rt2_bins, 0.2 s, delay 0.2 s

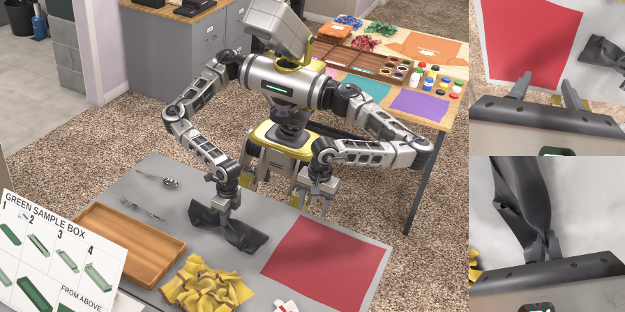R 429 7 838, 0 0 -100, -100 1 0, 9. L 391 277 1001, 0 0 -100, 0 -100 0, 60. Base. Camera 1433 566 1952, -71 -38 -59, -50 86 5

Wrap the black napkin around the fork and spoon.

0 128 128 128 128 128 128 237 128 128 128 128 128 128 115 128 128 128
